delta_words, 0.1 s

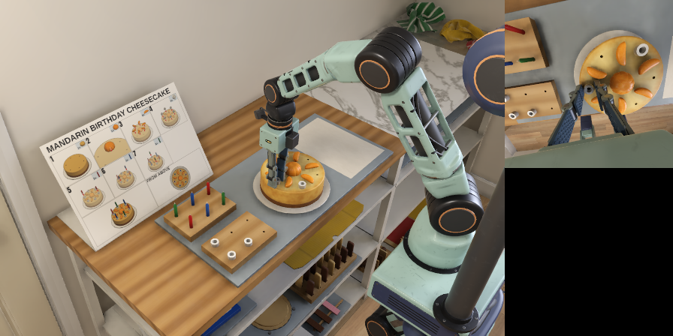R 76 918 1042, 0 100 0, 60 0 80, 26. Base. Camera 1016, 1 65 76, 100 -1 0

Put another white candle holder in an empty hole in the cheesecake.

R up 5 B500500500
